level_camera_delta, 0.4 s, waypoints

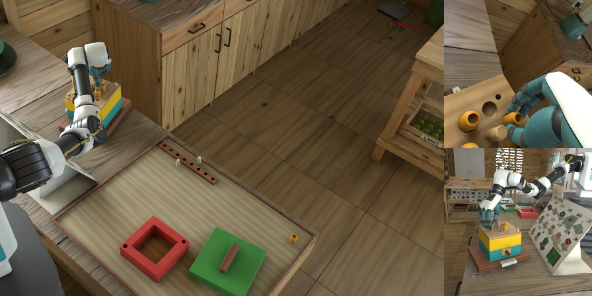R -363 1121 1376, 0 100 0, -20 0 98, 14, tips 15 32 124, 24 62 125, 6 62 125, -10 43 56, -22 42 51. Base. Camera 1288, 7 72 69, 100 -10 0

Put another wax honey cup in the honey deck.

R500500500500500500505t500497500i500503500m500503500r500500500l501499501 B500500500
